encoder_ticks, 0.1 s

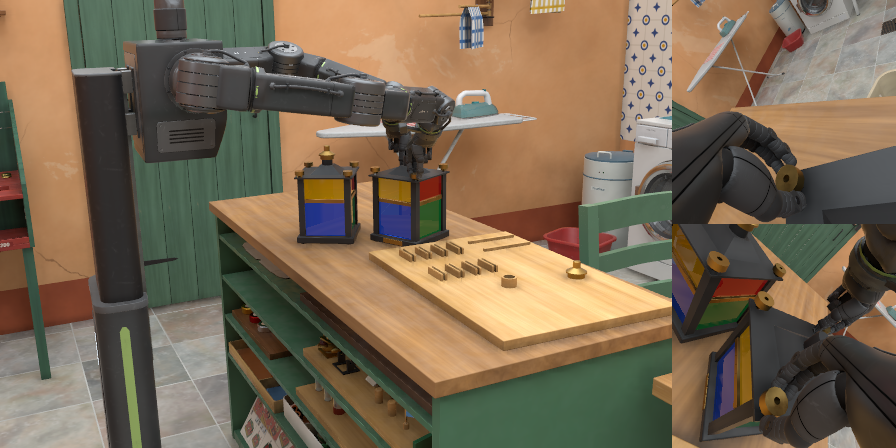R joints 80 7 -89 44 113 -60 -56, 624 26 193, 0 -1 -100, 11 99 -1, 22, tips 13 21 105, 20 56 105, 5 55 105, -8 34 56, -18 33 50. L joints 93 19 -115 62 67 -76 105, 671 196 191, 0 -1 -100, -60 -80 1, 21, tips 11 -22 105, 20 -56 105, 5 -56 106, -8 -34 55, -18 -33 50. Torso joints 861. Base. Camera -190 -1626 572, 33 91 -26, 94 -35 -3
2963,2132,1038,2552,3332,1370,1408,22,13,21,105,20,56,105,5,55,105,-8,34,56,-18,33,50,3101,2260,739,2748,2805,1186,3241,21,11,-22,105,20,-56,105,5,-56,106,-8,-34,55,-18,-33,50,861,0,0,2048

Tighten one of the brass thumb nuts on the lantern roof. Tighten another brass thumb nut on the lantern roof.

2964,2157,1027,2608,3315,1410,1474,18,13,26,103,20,54,105,5,55,104,-8,34,56,-17,33,50,3122,2265,706,2775,2811,1214,3237,6,13,-27,104,20,-54,105,5,-53,105,-8,-34,55,-17,-33,50,861,0,0,2048
